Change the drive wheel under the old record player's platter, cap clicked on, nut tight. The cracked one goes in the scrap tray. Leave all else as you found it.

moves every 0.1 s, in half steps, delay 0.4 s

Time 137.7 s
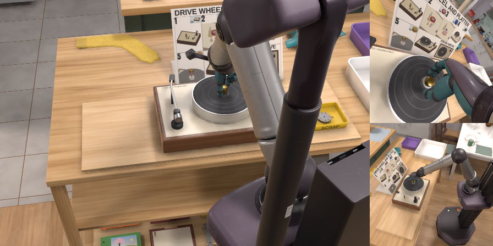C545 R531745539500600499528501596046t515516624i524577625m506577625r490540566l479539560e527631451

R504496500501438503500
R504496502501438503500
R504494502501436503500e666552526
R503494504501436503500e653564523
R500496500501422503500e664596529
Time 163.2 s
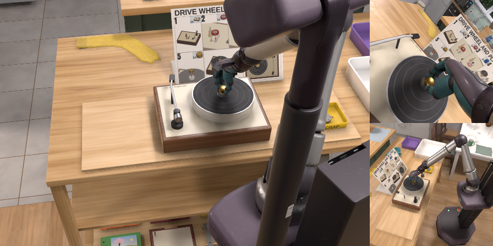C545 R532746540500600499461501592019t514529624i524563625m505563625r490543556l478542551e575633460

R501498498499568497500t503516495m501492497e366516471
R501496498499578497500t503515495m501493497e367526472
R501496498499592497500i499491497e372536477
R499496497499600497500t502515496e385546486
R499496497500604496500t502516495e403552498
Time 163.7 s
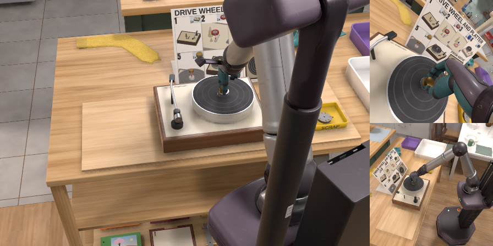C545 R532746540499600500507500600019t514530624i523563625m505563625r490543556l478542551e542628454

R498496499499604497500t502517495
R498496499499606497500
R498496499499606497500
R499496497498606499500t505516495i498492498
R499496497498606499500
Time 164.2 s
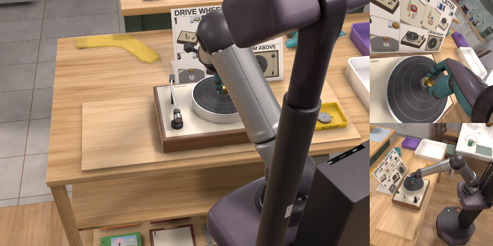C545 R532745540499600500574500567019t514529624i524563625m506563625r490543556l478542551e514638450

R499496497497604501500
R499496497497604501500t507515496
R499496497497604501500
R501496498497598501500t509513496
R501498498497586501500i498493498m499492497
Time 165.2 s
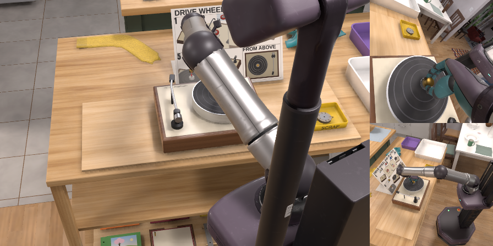C545 R532745540501600501578500438019t516529624i524562625m507565626r490543556l478542551e510662471

hold
hold
Rt500508498i500497499m499493498
Rt500501500i500499500m500499500
R492494494t500498500i500502500m500502500
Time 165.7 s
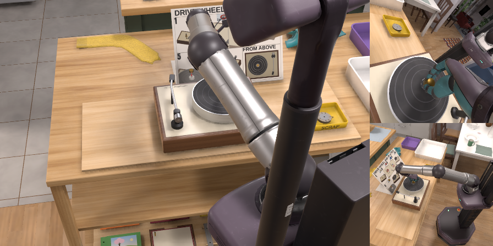C545 R533745541500600500567500425018t518530624i523561625m507565626r490543556l478542551e513665475

R494494494t500497500i499504500m500504500
R496490495t499491500i500511500m500509499r500499502l500499501
R497482496500496500500t497477499i500523499m500519499r500498504l500498504
R502468492500488500500t497482500i500523499m500515499r500497505l500499503
R503454486500476500500t498490500i500512500m499509500r500499506l501499505
R506440472500456500500i500501500
R507432458500436500500r500501503l500500503
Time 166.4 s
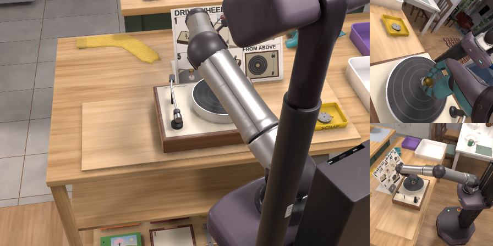C545 R532744540500600500567500425034t518522624i523570625m507573626r490542557l478541552e513665475

R507434440500418500500t499500500r500500502l500500502
R504442425498406499500r500500502e505382369
R502454412499398497500
R500464407499394497500r500499501l500499501
R500472402500392500500
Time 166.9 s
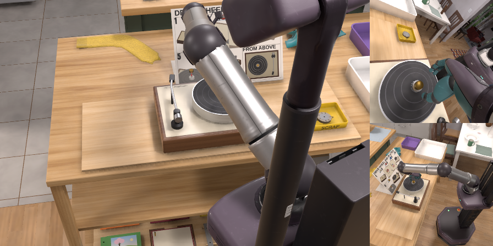C545 R532733535500600500585501447063t516508624i524586625m506586625r490541564l478540558e510654466

R503474402500394500500
R503478406500402500500
R503480418500416500500
R502484437500436500500
R502488458500456500500
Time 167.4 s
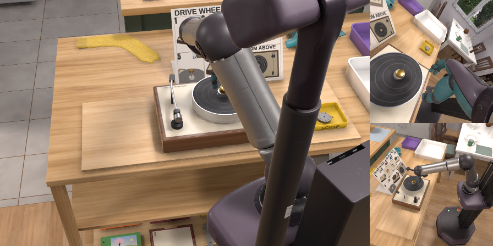C545 R532724517500600500598500520063t515508624i524586625m506586625r490540566l478539559e516630436

R502494476500476500500
hold
hold
hold
hold
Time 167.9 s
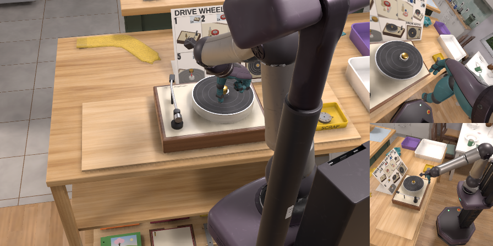C545 R532720502500600500574500567063t515508624i524586625m506586625r490540566l478539559e541616415

hold
hold
R504500500
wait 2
R504498500
hold
R503498499
hold
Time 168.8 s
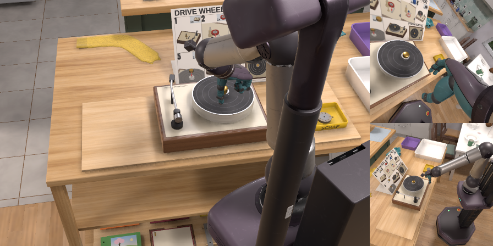C545 R532721502500600500573500568063t515508624i524586625m506586625r490540566l478539559e542616415

hold
hold
hold
hold
hold
hold
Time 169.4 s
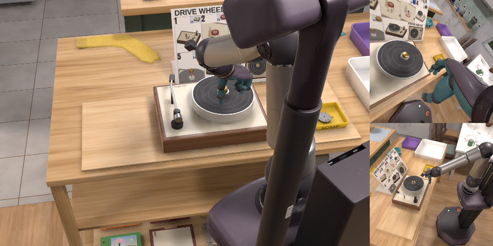C545 R533721502500600500573500568063t515508624i524586625m506586625r490540566l478539559e542616415

hold
hold
hold
hold
hold
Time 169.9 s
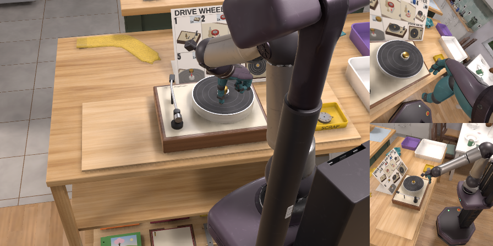C545 R533721502500600500573500568063t515508624i524586625m506586625r490540566l478539559e542616415

done
